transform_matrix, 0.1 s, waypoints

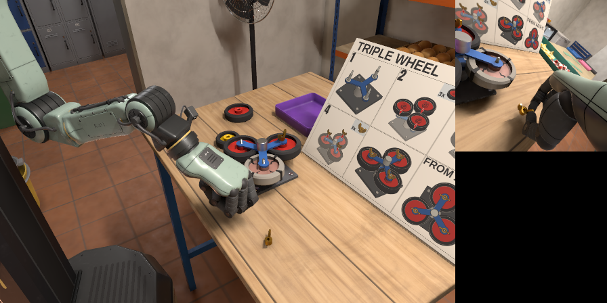R 526 -303 870, 5 -3 -100, 80 -60 6, 0, tips 22 44 128, 25 62 130, 8 54 76, -14 52 67. Camera 476 -818 1377, 8 82 -57, 98 -16 -9
matrix: 0.602 0.797 0.054 0.526 0.799 -0.601 -0.034 -0.303 0.005 0.064 -0.998 0.870; gripper: 0.000; thumb: 0.022 0.044 0.128; index: 0.025 0.062 0.130; middle: 0.008 0.054 0.076; ring: -0.014 0.052 0.067

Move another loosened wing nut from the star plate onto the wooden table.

matrix: 0.609 0.792 0.051 0.524 0.793 -0.607 -0.042 -0.303 -0.003 0.066 -0.998 0.843; thumb: 0.023 0.049 0.126; index: 0.026 0.058 0.127; middle: 0.009 0.053 0.076; ring: -0.014 0.051 0.068
